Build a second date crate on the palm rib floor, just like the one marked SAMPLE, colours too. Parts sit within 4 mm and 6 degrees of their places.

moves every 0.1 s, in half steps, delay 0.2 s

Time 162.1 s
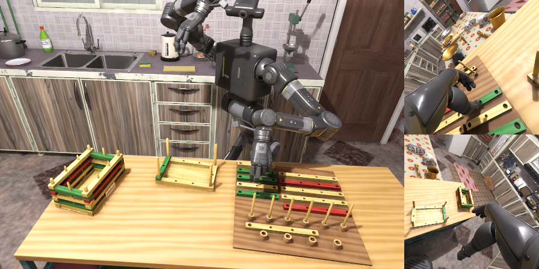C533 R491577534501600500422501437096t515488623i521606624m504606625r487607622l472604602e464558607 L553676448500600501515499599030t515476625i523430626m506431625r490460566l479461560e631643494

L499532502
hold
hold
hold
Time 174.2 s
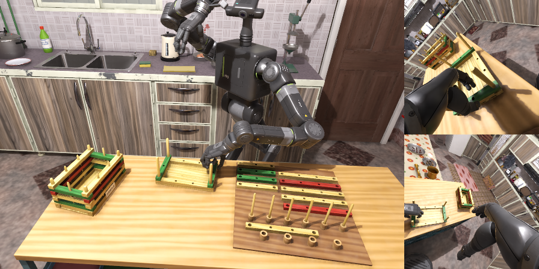C533 R491577534501600500422501437096t515488623i521606624m504606625r487607622l472604602e464558607 L515685479497600500598502482034t515478625i523429626m506429625r490460566l479461559e614651489

L499402502
L499422502
L499456502
L498482504
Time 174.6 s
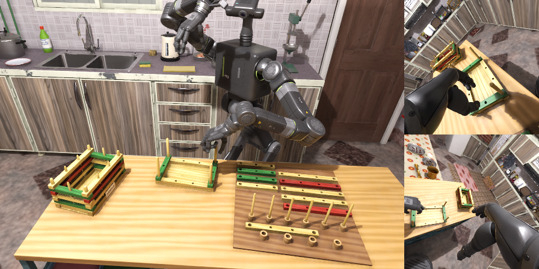C533 R491577534501600500422501437096t515488623i521606624m504606625r487607622l472604602e464558607 L515664479497600499598503482034t515478625i523429626m506429625r490460566l479461559e611644484

hold
L499498502
hold
B500499503
B500496512
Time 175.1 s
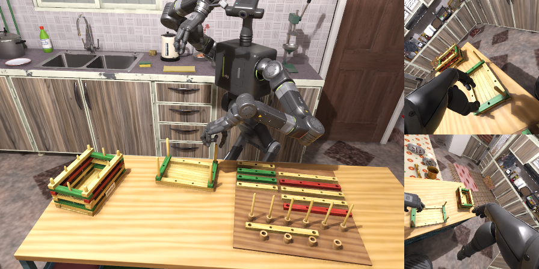C533 R491577534501600500422501437096t515488623i521606624m504606625r487607622l472604602e464558607 L515658479497600500598502482034t515478625i523429626m506429625r490460566l479461559e609643483

B501491525
B501485539
B502481551
B502478562
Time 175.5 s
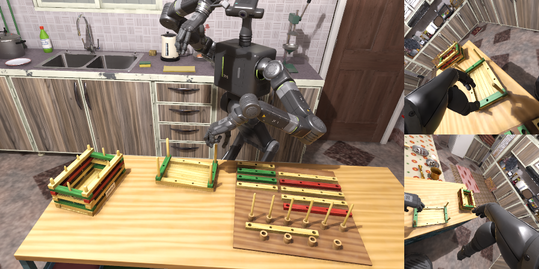C533 R493577532501600501425501433096t515488623i521606624m504606625r487607622l472604602e463558605 L519658479497600500599503486034t515478625i523429626m506429625r490460566l479461559e612643486

B503475570
B503473577
B503472580
B503472580
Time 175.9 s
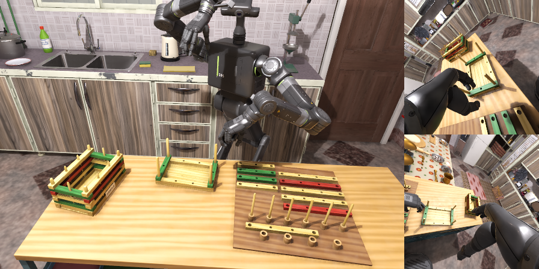C533 R499577529501600500439501421096t515488623i521606624m504606625r487607622l472604602e457558596 L535658481498600499600503504034t515478625i523429626m506429625r490460566l479461559e623643503

B503472577
B503474573
B502477565
B502480555
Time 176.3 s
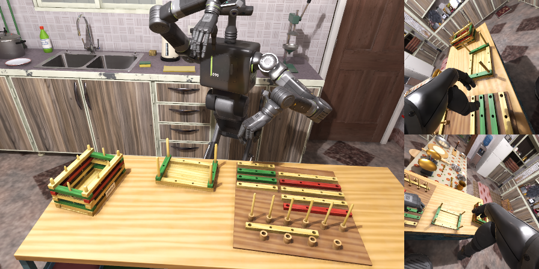C533 R508577526500600501458501409096t515488623i521606624m504606625r487607622l472604602e452558582 L554658488498600498596503527034t515478625i523429626m506429625r490460566l479461559e635643529

B501484545
B501489533
B500494519
hold
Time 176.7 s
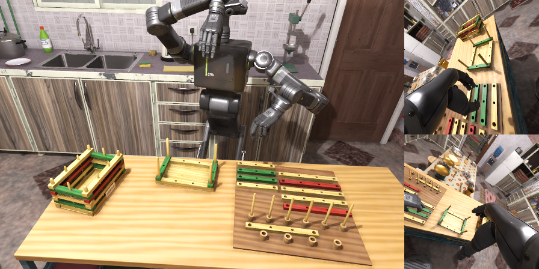C533 R514577526500600501472501404096t515488623i521606624m504606625r487607622l472604602e451558571 L565658494498600498591503541034t515478625i523429626m506429625r490460566l479461559e640643550

hold
hold
hold
hold
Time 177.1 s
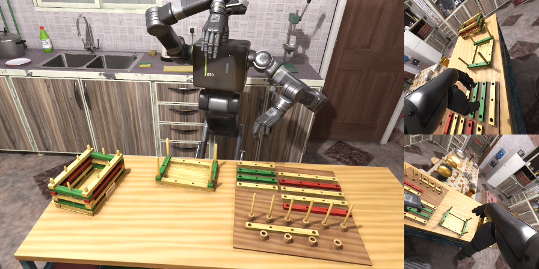C533 R516577525500600501474501403096t515488623i521606624m504606625r487607622l472604602e451558569 L567658495498600498590503543034t515478625i523429626m506429625r490460566l479461559e641643554

L515508496500490500500t500497500i500502500m500502500
L536520488499478502500t501494499
L560534478497466501500t500498500
L573542473497458501500
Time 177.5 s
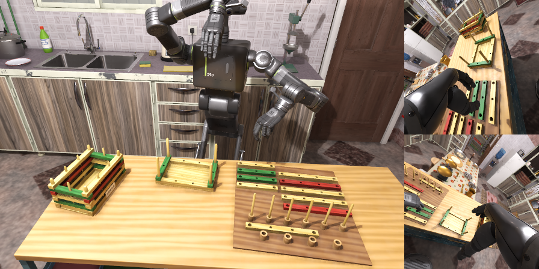C533 R515577525500600501474501403096t515488623i521606624m504606625r487607622l472604602e451558569 L569660494498600498588503547032t515477625i523430626m506430625r490460566l479461559e641643554

L584548469497454501500
L584548467497452503500
L584548467497450503500
L584550467497450501500
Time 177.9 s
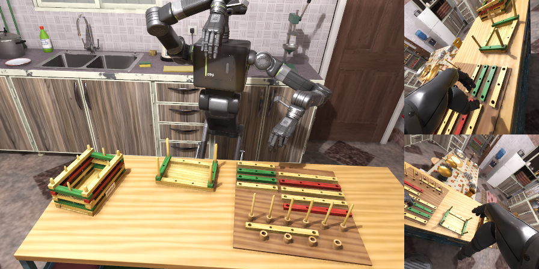C533 R516577525500600501474501403096t515488623i521606624m504606625r487607622l472604602e451558569 L584669488497600496571505570030t515476625i523431625m506430625r490460566l479461559e649640565

L584550467497450501500
L583548465497450501500e502518525
L578546467497454501500e495528517
L570542470497458501500
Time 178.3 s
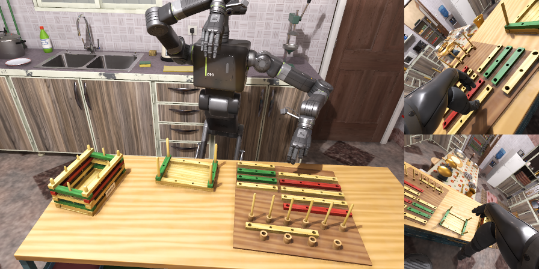C533 R516577526500600501474501403096t515488623i521606624m504606625r487607622l472604602e450558569 L602679481497600493542507590030t515476625i523431625m506430625r490460566l479461559e653638573

L551530479497470501500
L534520487498480499500
L516510494
L504502500501496498500
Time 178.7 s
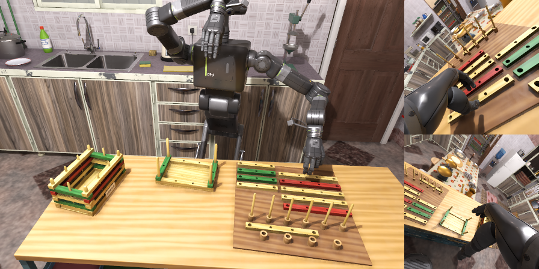C533 R516577525500600501474501403096t515488623i521606624m504606625r487607622l472604602e450558569 L615687475498600491517509598030t515476625i523431625m506430625r490460566l479461559e652643575

L497496501500498500500
hold
hold
L498520504
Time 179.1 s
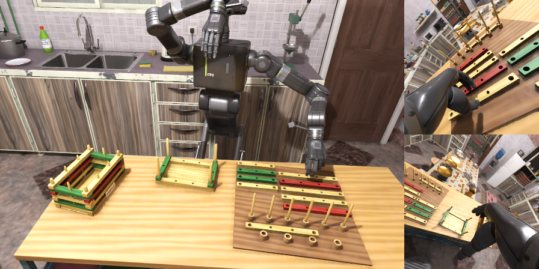C533 R516577526500600501474501403096t515488623i521606624m504606625r487607622l472604602e450558569 L617688474498600491514509599030t515476625i523431625m506430625r490460566l479461559e651644575

L498540504
L498542504
L498526499
L497512501
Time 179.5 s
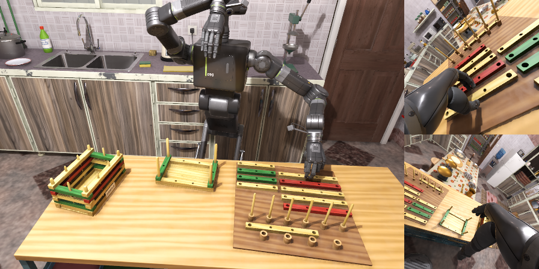C533 R516577526500600501474501403096t515488623i521606624m504606625r487607622l472604602e450558569 L617693475498600492514509599030t515476625i523431625m506430625r490460566l479461559e651646576

L497502501
hold
Lt500496500i500503500m500502500
Lt500494500i500505500m500505500
Lt500494500i500505500
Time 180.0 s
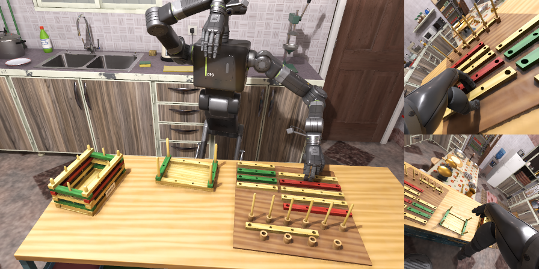C533 R516577526500600501474501403096t515488623i521606624m504606625r487607622l472604602e450558569 L617696475498600491514509599030t515476625i523431625m506431625r490460566l479461559e650648576

Lt500494500i500505500m500505500
Lt500499499i500506500m500505500
Lt500497499i500502500m500501500
Lt501492498i500503499m500501499l500500499
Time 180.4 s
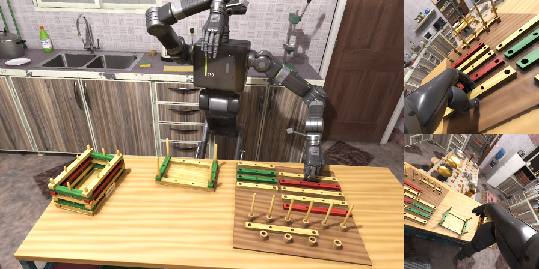C533 R516577526500600501474501403096t515488623i521606624m504606625r487607622l472604602e450558569 L617696475498600491514509599020t515471625i523436626m506435625r490460566l479461559e650648576

Lt501486496i499503498m500502498r500500497l501500498
Lt501485496i499505498m500504498l501499497
Lt501488497i499506498m500505498r500500497
Li499507498m499506498r500500497l501500497
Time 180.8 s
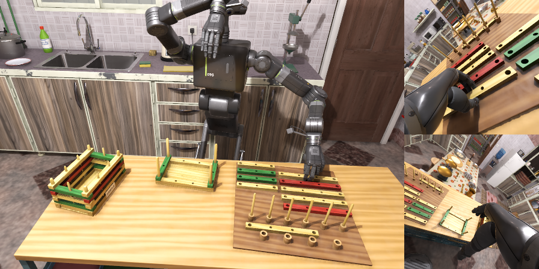C533 R516577526500600501474501403096t515488623i521606624m504606625r487607622l472604602e450558569 L617696475498600491514509599018t515469625i524436626m506436625r490460565l479461558e650648576

Ll500500498
Lr500500497l500500498
Lr499500497l500500498
L497482501
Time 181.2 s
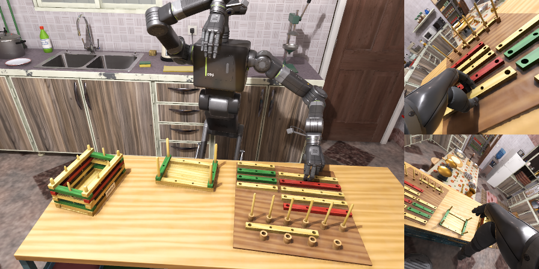C533 R516577526500600501474501403096t515488623i521606624m504606625r487607622l472604602e450558569 L617696475498600491514509599018t515469624i523436625m506436625r491460561l479461555e650648576

L496452500m500505498r500499498l500499498
L481420498
L453398497
L419404495r499499499l500499499
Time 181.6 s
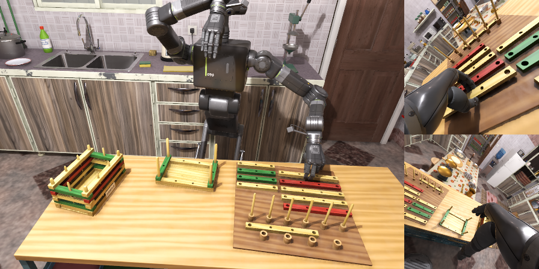C533 R516577525500600501474501403096t515488623i521606624m504606625r487607622l472604602e450558569 L616692475498600491514509599018t515469625i523437625m506436625r490460558l479460553e650646576

L390430491
L371460489
L365472488500502500500r500499499
L364476490
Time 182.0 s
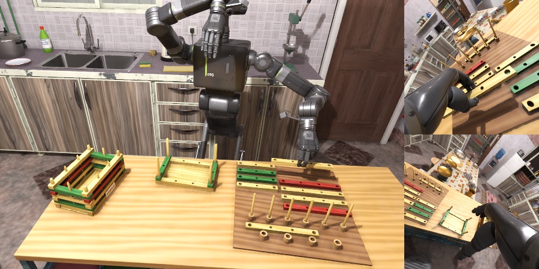C533 R516577526500600501474501403096t515488623i521606624m504606625r487607622l472604602e450558569 L603675474498600491514509599018t515469625i523437625m506436625r490458557l478459551e648645567

L364478490500502500500
L364478490
L363478489
L364478490
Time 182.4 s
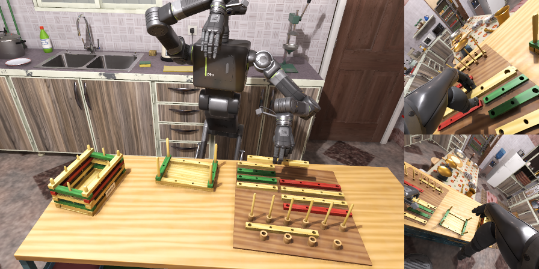C533 R515577525500600501474501403096t515488623i521606624m504606625r487607622l472604602e451558569 L575670471498600492515509599018t515469625i523437625m506436625r490458556l478459551e631654552

L360478490500502500500
L360478490
L364478492
L364478492499502502500
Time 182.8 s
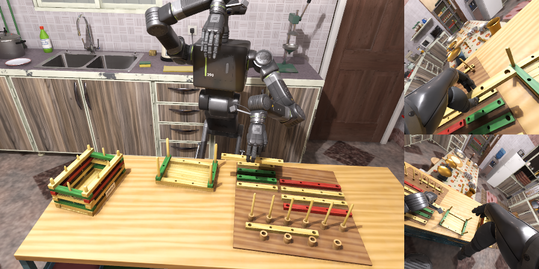C533 R515577525500600501474501403096t515488623i521606624m504606625r487607622l472604602e451558569 L548667468498600492515508598018t515469625i523437625m506436625r490458556l478459551e609657538

L366478491
L366478491
L364478490
L364478490e386450487
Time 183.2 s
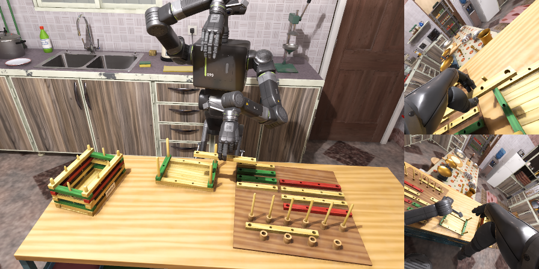C533 R515577525500600501474501403096t515488623i521606624m504606625r487607622l472604602e451558569 L520663466498600492517508598018t515469625i523437625m506436625r490458556l478459551e585654530

L368478492497502501500
L391490493
L425510497e445466500
L464520497e481482498
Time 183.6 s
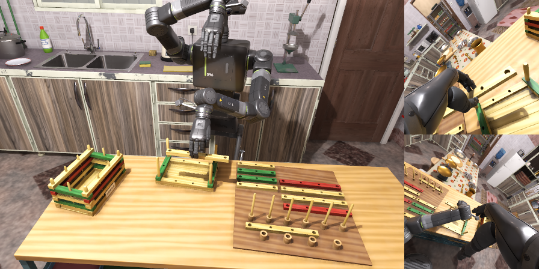C533 R515577525500600501474501403096t515488623i521606624m504606625r487607622l472604602e451558569 L493659464498600492517508598018t515469625i523437625m506436625r490458556l478459551e562644527

L490512498e497492497
hold
hold
hold
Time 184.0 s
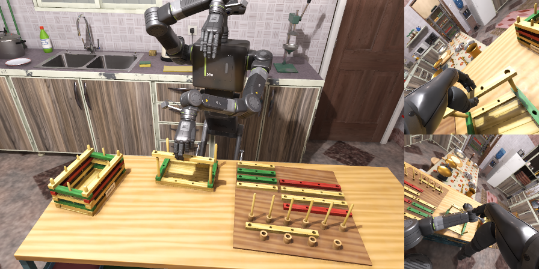C533 R515577525501600501474501403096t515488623i521606624m504606625r487607622l472604602e451558569 L482661463498600492517509598018t515469625i523437625m506436625r490458556l478459551e554639528

hold
L501498503
L503500503502502501500
L505502502504504502500
L506504501504504502500
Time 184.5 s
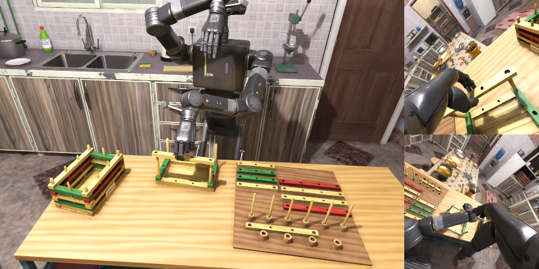C533 R515577525501600501474501403096t515488623i521606624m504606625r487607622l472604602e451558569 L482661463497600491517509598018t515469625i523437625m506436625r490458556l478459551e555639527

L504504502504502502500
L501502503
hold
L501498503
